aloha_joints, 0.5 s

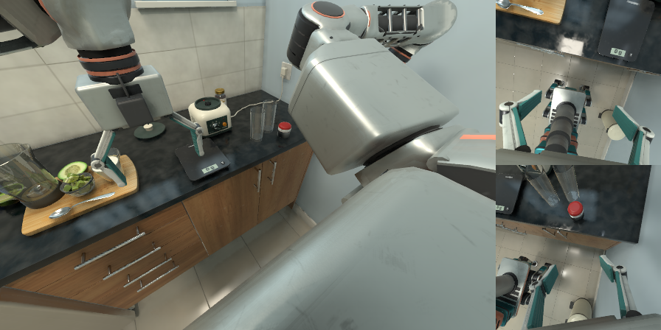R joints 110 11 85 95 34 136 1, 399 -662 191, 30 22 -93, 41 -91 -8, 92. L joints 111 6 -82 95 -111 121 -130, 417 -35 233, 0 0 -100, 0 -100 0, 144. Torso joints 294. Camera 114 -45 483, 59 -39 -70, -55 -83 0
[1.939, 0.109, -1.434, 1.653, -1.929, 2.109, -2.268, 1.00, 1.924, 0.189, 1.485, 1.651, 0.597, 2.367, 0.024, 0.64, 0.294]

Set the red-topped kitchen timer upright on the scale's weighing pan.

[1.939, 0.108, -1.435, 1.652, -1.928, 2.110, -2.269, 1.00, 1.791, 0.228, 1.673, 1.424, 0.877, 2.407, -0.021, 0.64, 0.294]
